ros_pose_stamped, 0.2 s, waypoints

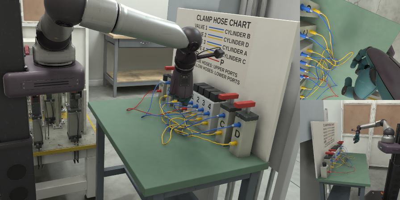R 437 -254 1093, 39 79 -48, -16 -45 -88, 13, tips 17 27 106, 17 67 107, 7 43 74, -10 40 66, -21 39 59. Base. Camera -162 -1027 1393, 49 81 -33, 86 -50 7
pose: {position: {x: 0.4369, y: -0.2544, z: 1.0929}, orientation: {x: -0.842, y: 0.170, z: -0.132, w: 0.495}}
gripper: {position: 0.0132}
thumb: {thumb_x: 0.0171, thumb_y: 0.0270, thumb_z: 0.1060}
index: {index_x: 0.0173, index_y: 0.0670, index_z: 0.1074}
middle: {middle_x: 0.0065, middle_y: 0.0434, middle_z: 0.0742}
ring: {ring_x: -0.0100, ring_y: 0.0401, ring_z: 0.0658}
little: {little_x: -0.0214, little_y: 0.0395, little_z: 0.0594}
base: {forward: 0.0000, left: 0.0000, turn_left: 0.000}

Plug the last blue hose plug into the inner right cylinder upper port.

finished: true
